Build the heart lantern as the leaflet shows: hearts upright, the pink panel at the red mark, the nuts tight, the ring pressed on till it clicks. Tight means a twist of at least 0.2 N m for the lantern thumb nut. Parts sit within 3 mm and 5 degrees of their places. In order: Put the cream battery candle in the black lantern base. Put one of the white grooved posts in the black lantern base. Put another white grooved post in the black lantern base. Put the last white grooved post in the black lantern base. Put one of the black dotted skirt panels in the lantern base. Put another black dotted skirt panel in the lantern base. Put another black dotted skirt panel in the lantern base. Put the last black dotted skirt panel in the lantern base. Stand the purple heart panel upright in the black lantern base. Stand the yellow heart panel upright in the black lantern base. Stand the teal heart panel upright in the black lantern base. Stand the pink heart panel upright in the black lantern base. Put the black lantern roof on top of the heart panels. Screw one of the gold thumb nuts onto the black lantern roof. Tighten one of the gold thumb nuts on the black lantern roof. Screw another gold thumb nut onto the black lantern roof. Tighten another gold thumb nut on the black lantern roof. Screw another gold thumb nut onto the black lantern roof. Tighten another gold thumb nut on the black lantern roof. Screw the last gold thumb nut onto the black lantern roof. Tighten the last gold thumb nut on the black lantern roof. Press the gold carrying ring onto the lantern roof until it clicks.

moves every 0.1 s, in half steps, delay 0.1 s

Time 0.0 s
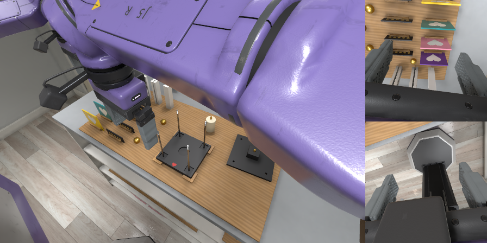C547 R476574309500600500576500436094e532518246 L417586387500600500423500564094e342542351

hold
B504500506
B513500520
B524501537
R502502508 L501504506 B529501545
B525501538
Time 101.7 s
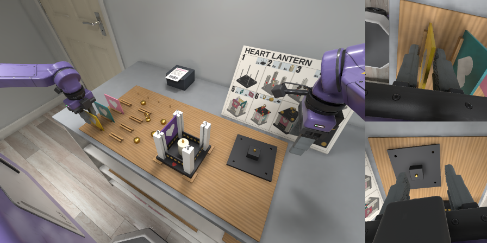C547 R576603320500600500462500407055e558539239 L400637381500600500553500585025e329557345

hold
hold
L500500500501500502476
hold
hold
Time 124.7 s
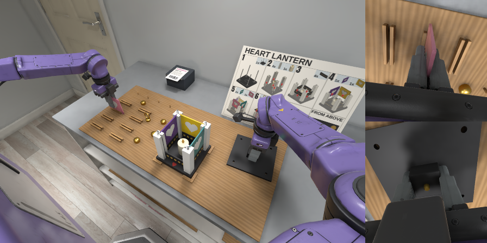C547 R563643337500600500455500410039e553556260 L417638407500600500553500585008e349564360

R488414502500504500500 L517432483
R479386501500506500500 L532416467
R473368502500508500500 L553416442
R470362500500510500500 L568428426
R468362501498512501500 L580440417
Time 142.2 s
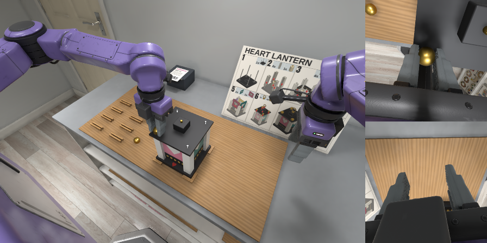C547 R573603315500600500461500408056e558537233 L481607337495600495577501436024e404547367

L498498501493640492500
L498498501491638493500
L498498501491638493500
L499498498489640493500
L498498501491640493500
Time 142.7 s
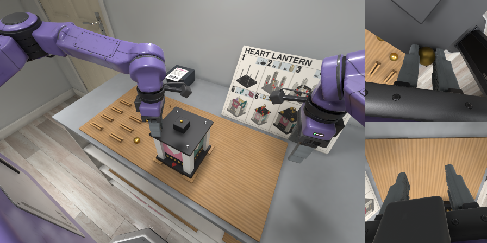C547 R573603315500600500461500408056e558538233 L481607337495600496484496401024e404542367

L498498501491640493500
L498498501492640495500
L498498501492640495500e501490497
L498498501492640496500
L498498501492638495500
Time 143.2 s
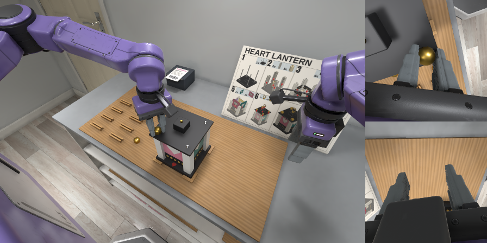C547 R573603315500600500461500408056e558538233 L481607337496600496407495464024e404538366

L498498501493638494500
L498498501493640494500
L498498501495640493500
L498498501493630494500
L500500500496590495500
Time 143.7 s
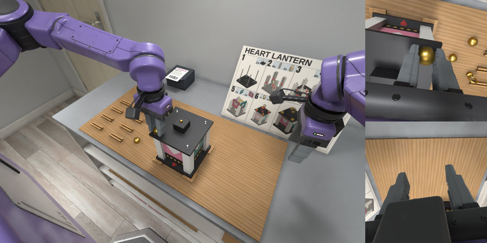C547 R573603315500600500461500408056e558538233 L480607337495600495428500570024e405535365

hold
hold
hold
L500500500497500499515
L498500501497500499513
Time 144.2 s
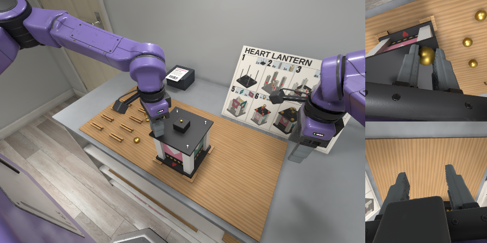C547 R573603315500600500461500408056e558538233 L480607337495600496451501587023e405534364

hold
L500500500500472500500
L499500498503430503500
L499500498507390506500
L500498500507372508500e500516504
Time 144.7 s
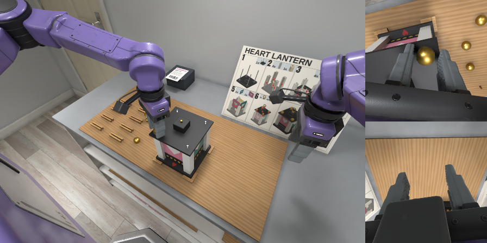C547 R573603315500600500461500408056e558538233 L480607337496600495433501574036e404535365

L500498500507368506500
L500500500507366506500
L500500500507366506500
L500500500507366506500
L500500500507366506500
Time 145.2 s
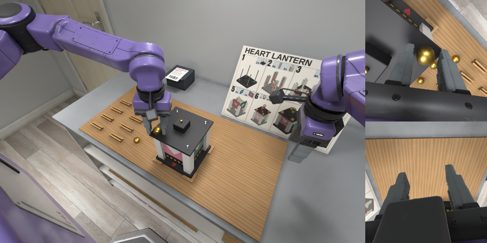C547 R573603315500600500461500408056e558538233 L480607337495600495401495485036e404538366

L500500500507366506500
L500500500507366506500
L500500500505366507500
L498500501507366506500
L500500500507366506500e498526505
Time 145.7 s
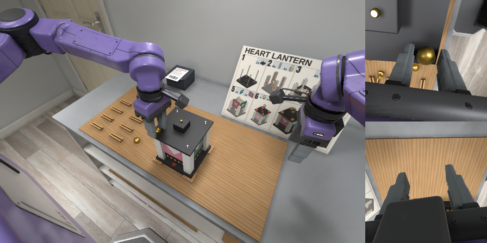C547 R573603315500600500461500408056e558538233 L480607337495600495450493413036e404541366

L499500498507366506500
L499500498505366507500
L500500500507366506500
L500498500507366508500
L500500500507366508500
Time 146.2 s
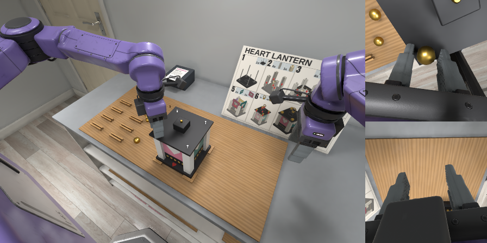C547 R573603315500600500461500408056e558538233 L480607337496600495546497411036e403546367

L500500500507366508500
L500500500507366506500
L500500500507366506500
L500500500507366506500
L497500499505366507500
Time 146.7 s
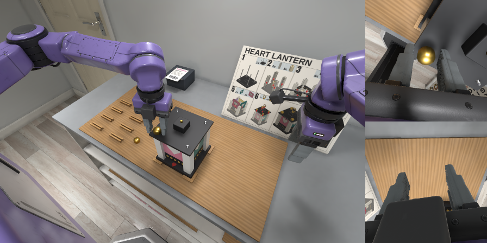C547 R573603315500600500461500408056e558538233 L481607337496600495600504501036e404551368

Re500500500 L499500498505366507500e500534500
L500500500505368507500
L500500500505394507500
L500500500503436503500
hold
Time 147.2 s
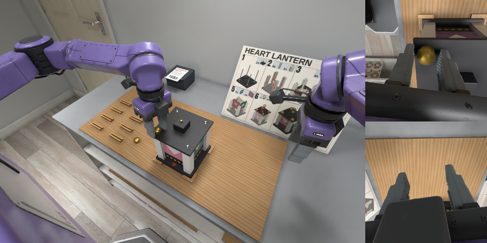C547 R573603315500600500461500408056e558538233 L480607337495600495560507580036e404557368

L500500500500496500464
hold
hold
hold
hold
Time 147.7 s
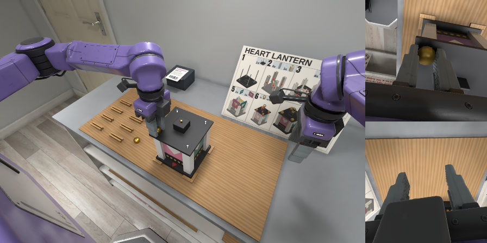C547 R573603315500600500461500408056e558538233 L481607337496600495555507583025e404557368

L498500501500528500500
L498500501497570497500
L498500501496610495500
L500500500493628494500
L500500500493632494500
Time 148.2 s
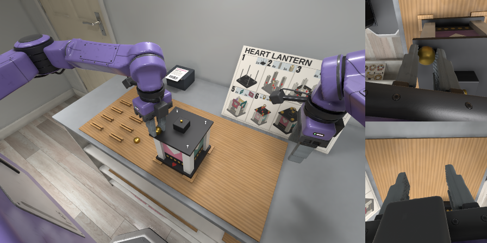C547 R573603315500600500461500408056e558538233 L481607337496600495579507561025e404555368

L500500500493634494500
L500500500495634491500
L500500500495634491500
L498500501493634492500e496480500
L498498501493634492500
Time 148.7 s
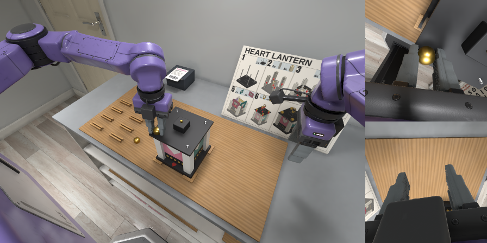C547 R573603315500600500461500408056e558538233 L481607337495600495594503467025e404548367

L500498500493634492500
L500498500493634492500
L500498500493634492500
L500498500493634492500
L500498500491634493500
